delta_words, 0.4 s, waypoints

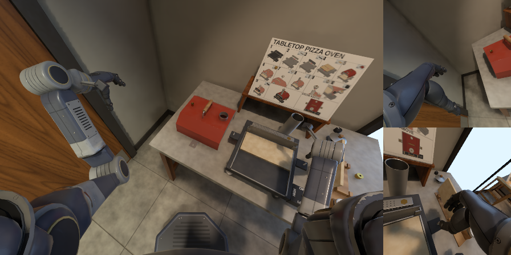R 538 590 286, 9 98 17, 96 -13 25, 34, tips 15 22 125, 21 71 125, 4 71 125, -12 72 122, -28 73 109. L -295 386 443, 4 98 20, -17 21 -96, 96, tips 15 12 123, 21 -106 124, 4 -106 125, -13 -107 122, -28 -104 102. Base. Head 0 53. Camera 762, 0 80 59, 100 0 0

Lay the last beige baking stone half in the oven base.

R right 115 up 1 near 14 tipnear 1 cw 26 tipleft 9 close 1t500500500l500500500 L right 0 B500500500 E500500
